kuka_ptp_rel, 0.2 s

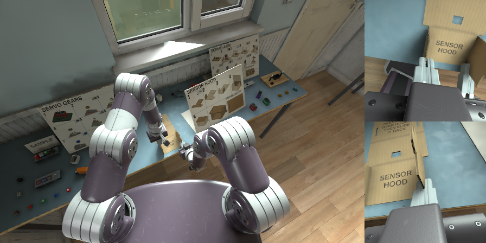R joints -21 66 77 39 -2 -58 0, 453 -32 20, 76 33 -56, 39 -92 0, 2. L joints -15 70 -4 105 -2 8 39, 437 92 100, 1 0 -100, 39 -92 1, 2. Torso joints 838. Base. Camera 13 -5 941, 55 -4 -84, -7 -100 0

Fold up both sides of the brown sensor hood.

R: GRIP(0.3)
L: PTP_REL {A1 0.07, A2 -0.04, A3 0.02, A4 0.04, A5 0.02, A6 -0.02, A7 -0.09}
L: GRIP(0.0)
